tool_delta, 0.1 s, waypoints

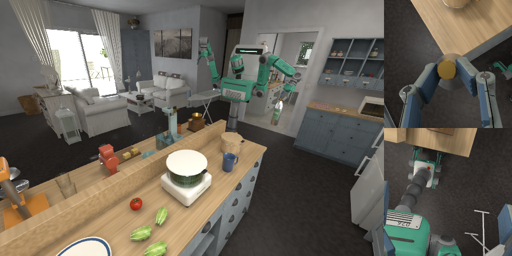R 113 132 1752, 0 100 0, -76 0 66, 116. L 788 349 1355, -52 81 -27, -47 0 88, 23. Base. Camera 804, 2 44 90, 100 -3 0

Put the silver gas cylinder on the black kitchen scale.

R500501500500500500500 L501502498500500500477 B500596500
